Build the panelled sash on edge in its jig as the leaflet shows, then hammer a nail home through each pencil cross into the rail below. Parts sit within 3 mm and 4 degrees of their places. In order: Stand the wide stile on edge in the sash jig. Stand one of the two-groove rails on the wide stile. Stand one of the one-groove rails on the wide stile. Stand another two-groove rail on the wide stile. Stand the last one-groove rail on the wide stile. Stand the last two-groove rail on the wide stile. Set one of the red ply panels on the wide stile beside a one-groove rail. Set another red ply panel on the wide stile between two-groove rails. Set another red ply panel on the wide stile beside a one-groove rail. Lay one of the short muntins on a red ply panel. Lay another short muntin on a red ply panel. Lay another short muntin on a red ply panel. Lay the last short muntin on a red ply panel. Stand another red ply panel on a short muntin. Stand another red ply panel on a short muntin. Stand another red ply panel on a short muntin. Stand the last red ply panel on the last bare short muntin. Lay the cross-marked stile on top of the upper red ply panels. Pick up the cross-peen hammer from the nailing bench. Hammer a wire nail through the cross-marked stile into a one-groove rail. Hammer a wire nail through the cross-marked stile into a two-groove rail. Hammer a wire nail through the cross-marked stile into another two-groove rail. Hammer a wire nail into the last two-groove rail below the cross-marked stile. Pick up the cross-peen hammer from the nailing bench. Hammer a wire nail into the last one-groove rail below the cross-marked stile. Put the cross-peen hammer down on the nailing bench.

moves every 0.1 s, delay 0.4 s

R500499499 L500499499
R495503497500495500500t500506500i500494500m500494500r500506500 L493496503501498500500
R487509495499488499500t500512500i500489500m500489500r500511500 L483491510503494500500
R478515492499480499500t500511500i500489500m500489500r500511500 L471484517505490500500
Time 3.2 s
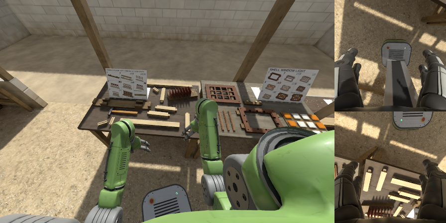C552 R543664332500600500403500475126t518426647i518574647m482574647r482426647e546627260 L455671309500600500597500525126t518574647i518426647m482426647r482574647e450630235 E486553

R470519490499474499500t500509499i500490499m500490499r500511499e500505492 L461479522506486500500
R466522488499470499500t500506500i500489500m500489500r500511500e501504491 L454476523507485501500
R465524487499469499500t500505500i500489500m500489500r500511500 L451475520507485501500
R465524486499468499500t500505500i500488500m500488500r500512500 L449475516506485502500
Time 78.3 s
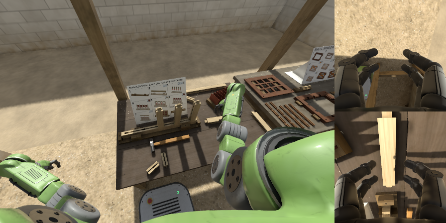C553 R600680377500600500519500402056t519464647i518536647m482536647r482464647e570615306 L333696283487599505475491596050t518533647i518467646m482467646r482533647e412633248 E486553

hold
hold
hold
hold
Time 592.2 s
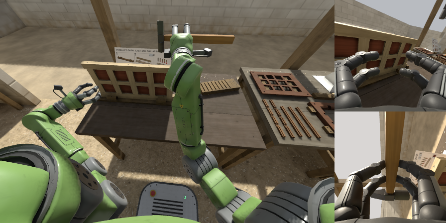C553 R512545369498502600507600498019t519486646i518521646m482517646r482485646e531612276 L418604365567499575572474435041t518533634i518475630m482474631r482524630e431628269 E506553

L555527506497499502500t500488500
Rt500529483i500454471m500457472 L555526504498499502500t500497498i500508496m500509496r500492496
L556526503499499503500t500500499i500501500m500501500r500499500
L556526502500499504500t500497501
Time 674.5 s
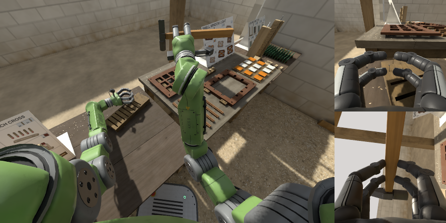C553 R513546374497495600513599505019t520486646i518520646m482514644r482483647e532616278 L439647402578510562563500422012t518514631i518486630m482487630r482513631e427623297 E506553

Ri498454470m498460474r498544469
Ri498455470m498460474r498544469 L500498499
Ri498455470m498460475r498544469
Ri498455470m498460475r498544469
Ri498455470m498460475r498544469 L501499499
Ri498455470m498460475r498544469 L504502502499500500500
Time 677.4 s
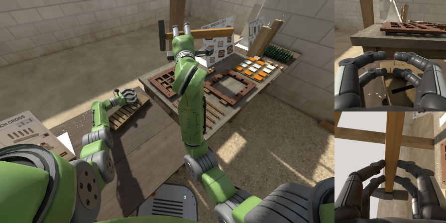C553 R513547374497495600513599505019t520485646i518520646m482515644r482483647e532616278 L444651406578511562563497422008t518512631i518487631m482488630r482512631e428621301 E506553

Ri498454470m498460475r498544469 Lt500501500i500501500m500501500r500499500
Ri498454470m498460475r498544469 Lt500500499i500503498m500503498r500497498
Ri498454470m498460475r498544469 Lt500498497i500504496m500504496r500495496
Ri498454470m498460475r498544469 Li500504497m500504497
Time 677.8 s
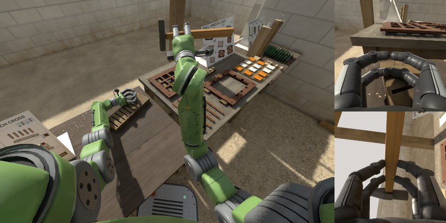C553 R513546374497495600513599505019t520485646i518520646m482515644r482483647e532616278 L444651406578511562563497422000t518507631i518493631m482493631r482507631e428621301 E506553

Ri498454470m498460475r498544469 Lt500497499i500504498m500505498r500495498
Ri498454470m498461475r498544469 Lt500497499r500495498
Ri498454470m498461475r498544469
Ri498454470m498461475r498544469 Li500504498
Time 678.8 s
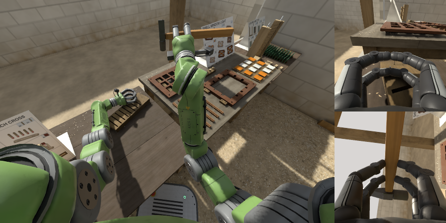C553 R513547374497495600513599505019t520485646i518520646m482515644r482483647e532616278 L444651406578511562563497422000t518506630i518494630m482494630r482506630e428621301 E506553

Ri498454470m498461476r498544469 L502485499
Ri498454470m498461476r498544469 L501483499
Ri498454470m498461476r498544469 L501487499
Ri498454470m498461476r498544469
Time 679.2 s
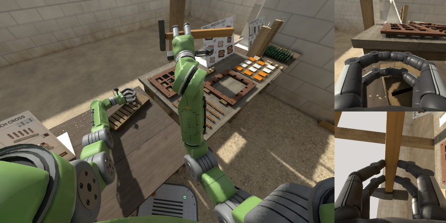C553 R513546374497495600513599505019t520485646i518520646m482515644r482483647e532616278 L444648406578511562563498422000t518506630i518494630m482494630r482506630e428621300 E506553

Ri498454470m498461476r498544469 L501497499
Ri498454470m498461476r498544469
Ri498454470m498461476r498544469 Lt500498501i500502500
Ri498454470m498461476r498544469 Lt500498502i500499501m500503498r500497498
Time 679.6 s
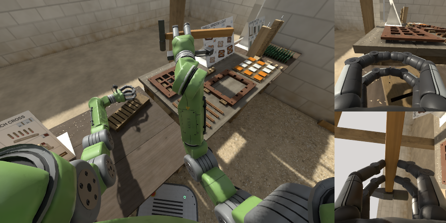C553 R513546374497495600513599505019t520485646i518520646m482515644r482483647e532616278 L444644406578511562563497422000t518506630i518494630m482494630r482506630e429621299 E506553

Ri498454470m498461476r498544469 Lt500506504i500497502
Ri498454470m498461476r498544469 Lt500506504i500497502
Ri498454470m498461476r498544469 Lt500506504i500497502
Ri498454470m498461476r498544469 Lt500506504i500497502
Ri498454470m498461476r498544469 Lt500506503i500497502m500502499r500498499
Ri498454470m498461476r498544469 Lt500506503i500497502
Ri498454470m498461476r498544469 Lt500506503i500497502
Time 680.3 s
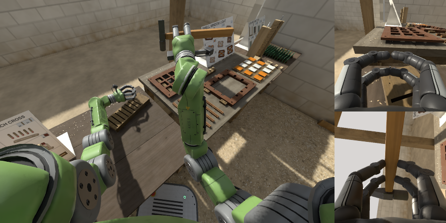C553 R513546374497495600513599505019t520485646i518520646m482515644r482483647e532616278 L444643406578511562563498422004t518511635i518491632m482494630r482506630e429621299 E506553

Ri498454470m498461476r498544469 Lt500506502i500496502
Ri498454470m498461476r498544469
Rt500530484i498454470m498461476r498544469
Ri498454470m498461476r498544469
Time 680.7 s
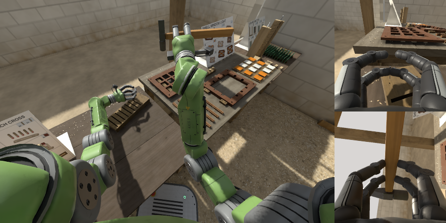C553 R513547374497495600513599505019t520485646i518520646m482515644r482483647e532616278 L444643406578511562563497422014t518518639i518488635m482494630r482506630e429621299 E506553

Ri498454470m498461476r498544469 L501498498
R502503498500499501500i498454470m498461476r498544469 L502488499
R502510498499499501500i498454470m498461476r498544469 L503473500500501499500
R502510498i498454470m498461476r498544469 L506457502501501499500
R501504498i498454470m498461476r498544469 L509445504502502499500
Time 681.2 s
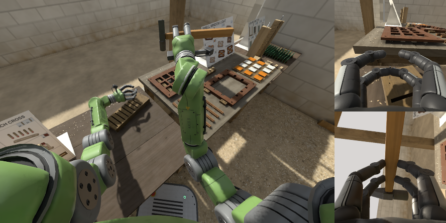C553 R513547374497495600513599505019t520485646i518520646m482515644r482483647e532616278 L444643406578511562563497422023t518523640i518484636m482494630r482506630e429621299 E506553

Ri498454470m498461476r498544469 L511439504502502498500
Ri498454470m498461476r498544469 L513437502502502498500
Ri498454470m498461476r498544469 L513438498501502498500
Ri498454470m498461476r498544469 L514437496502502498500
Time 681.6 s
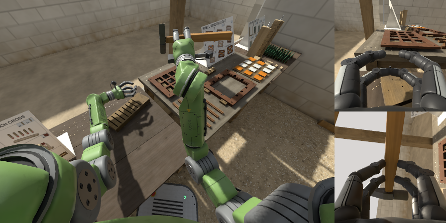C553 R513550374496496600513599504019t520485646i518520646m482515644r482483647e533618276 L445631407578510562562497422023t518523640i518484636m482494630r482506630e430619299 E506553

Ri498454470m498461476r498544469 L515437492502502498500
Ri498454470m498461476r498544469 L517439488502503498500
Ri498454470m498461476r498544469 L518441484
Ri498454470m498461476r498544469 L518442480502503499500
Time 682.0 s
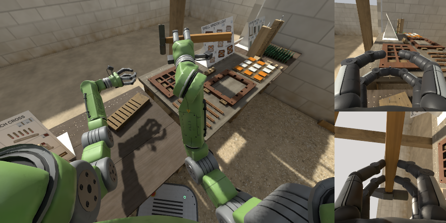C553 R513550374496496600513599504019t520485646i518520646m482515644r482483647e533618276 L450606408580506559560497420023t518523640i518484636m482494630r482506630e431614301 E506553

Ri498454470m498461476r498544469 L520444475502503499500
Ri498454469m498461476r498544468 L521447469501503499500
Ri498454469m498461476r498544468 L522451463501503499500
Ri498454470m498461477r498544469 L522456459501503499500
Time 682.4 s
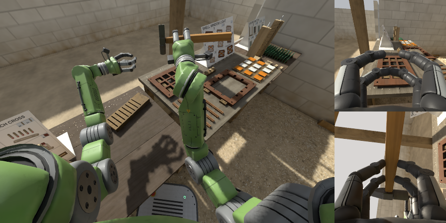C553 R513550374496496600513599504019t520485646i518520646m482515644r482483647e533618276 L457581403582504557557498418023t518523640i518484636m482494630r482506630e432608301 E506553

Ri498454470m498461477r498544469 L523462454501503500500
Ri498454469m498461476r498544469 L523467450501503500500
Ri498454469m498460475r498544469 L523473446501503500500
Ri498454469m498460475r498544469 L523478443501503500500
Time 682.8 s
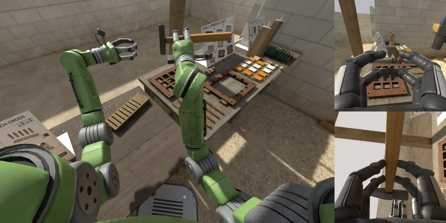C553 R513550374496496600513599504019t520485646i518520646m482515644r482483647e533618276 L465560390584502554554498416023t518523640i518484636m482494630r482506630e435606298 E506553

Ri498454470m498460476r498544469 L522484441
Ri498454470m498460476r498544469 L521489440501503501500
Ri498454470m498460476r498544469 L521493440
Ri498454470m498460476r498544469 L521496440
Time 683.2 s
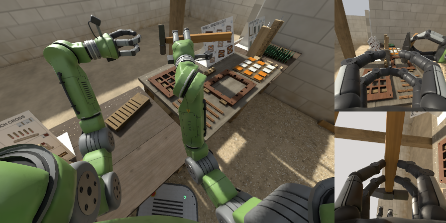C553 R513550374496496600513599504019t520485646i518520646m482515644r482483647e533618276 L474548370585501552552499415023t518523640i518484636m482494630r482506630e438607290 E506553

Ri498454469m498460475r498544469 L519499441500502501500
Ri498454469m498460475r498544469 L518501442
Ri498454470m498460476r498544469 L515502451
Ri498454470m498460476r498544469 L512503462500502501500
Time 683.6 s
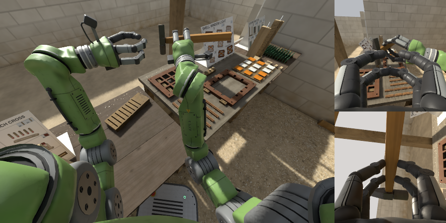C553 R513550374496496600513599504019t520485646i518520646m482515644r482483647e533618277 L483544346586501551551500414023t518523640i518484636m482494630r482506630e442611278 E506553

R501499499i498454470m498460476r498544469e500500500 L507503478e499508500
Ri498454469m498460475r498544469 L503501491500502500500
Ri498454469m498460475r498544469
Ri498454469m498460476r498544469
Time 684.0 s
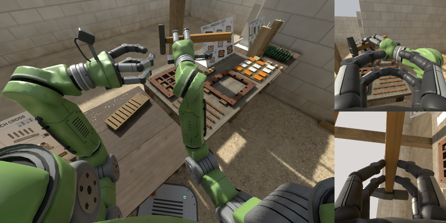C553 R513550375496496600513599504019t520485646i518520646m482515644r482483647e533618277 L489544325586501550550501414023t518523640i518484636m482494630r482506630e446615268 E506553

Ri498454470m498460476r498544469
Ri498454469m498460475r498544469
Ri498454469m498460475r498544469 L501500498
R500498498i498454469m498460475r498544469 L501501498
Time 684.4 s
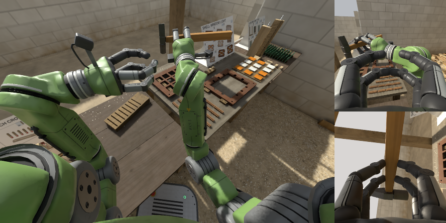C553 R513549375496496600513599504019t520485646i518520646m482515644r482483647e533617277 L491543321587501549549501413023t518523640i518484636m482494630r482506630e445616269 E506553

Ri498454469m498460476r498544469
Ri498454469m498460476r498544469
Ri498454469m498460475r498544469
Ri498454469m498460475r498544469
